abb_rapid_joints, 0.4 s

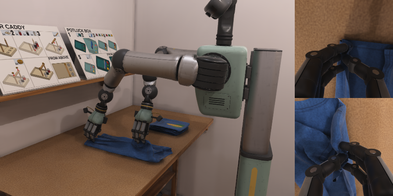R joints 95 21 -109 122 -54 -11 109, 391 35 885, 5 33 -94, 21 92 33, 0, tips 0 -4 143, 23 1 144, 0 13 148, -23 1 144. L joints 96 -6 -127 61 -61 4 -119, 667 21 846, 27 14 -95, -14 -97 -19, 0, tips 0 6 142, 23 -2 144, 0 -11 147, -23 -2 144. Torso joints 734. Base. Camera -37 1155 1363, 33 -92 -22, -94 -34 4
T_ROB_R: MoveAbsJ [94.6,21.2,-109.3,121.6,-53.8,-11.0,108.7], vmax, fine, tool0;
T_ROB_R: g_MoveTo 0.0;
T_ROB_R: Set_thumb [0.0,-4.3,142.9];
T_ROB_R: Set_index [23.0,0.7,143.9];
T_ROB_R: Set_middle [0.0,13.1,148.2];
T_ROB_R: Set_ring [-23.0,0.8,144.2];
T_ROB_L: MoveAbsJ [95.7,-5.9,-126.9,60.6,-61.3,4.4,-119.0], vmax, fine, tool0;
T_ROB_L: g_MoveTo 0.0;
T_ROB_L: Set_thumb [0.0,6.0,142.5];
T_ROB_L: Set_index [23.0,-2.4,144.1];
T_ROB_L: Set_middle [0.0,-10.9,147.4];
T_ROB_L: Set_ring [-23.0,-2.3,144.3];
Set_torso [733.7];
Set_base [0.0,0.0,0.0];

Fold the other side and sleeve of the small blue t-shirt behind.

T_ROB_R: MoveAbsJ [91.5,27.4,-111.6,123.6,-50.2,-14.0,106.6], vmax, fine, tool0;
T_ROB_R: g_MoveTo 0.3;
T_ROB_R: Set_thumb [0.0,3.1,139.6];
T_ROB_R: Set_index [23.0,0.5,144.4];
T_ROB_R: Set_middle [0.0,1.4,143.9];
T_ROB_R: Set_ring [-23.0,0.1,143.9];
T_ROB_L: MoveAbsJ [93.7,-9.9,-127.7,55.9,-63.1,4.4,-119.6], vmax, fine, tool0;
T_ROB_L: g_MoveTo 0.4;
T_ROB_L: Set_thumb [0.0,-0.5,139.1];
T_ROB_L: Set_index [23.0,-1.8,144.1];
T_ROB_L: Set_middle [0.0,-1.1,143.9];
T_ROB_L: Set_ring [-23.0,-2.4,144.4];
Set_torso [734.6];
